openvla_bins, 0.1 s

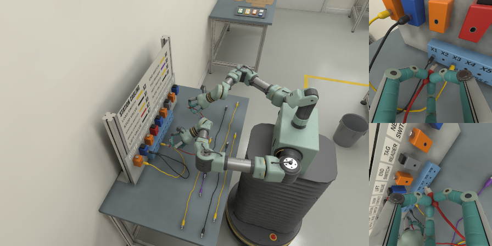R 39 -94 1556, -69 33 65, 68 60 41, 9, tips 0 -7 129, 15 6 133, -13 6 133. L -80 134 1477, -82 50 27, -45 -86 24, 9, tips 0 7 129, 14 -6 133, -14 -6 133. Base. Camera 1299, -3 -66 -75

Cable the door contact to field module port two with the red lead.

127 128 128 128 128 128 0 128 128 128 128 128 128 128 128 128 127 129 129 128 128 128 0 128 128 128 128 128 128 128 128 128 128 128 128
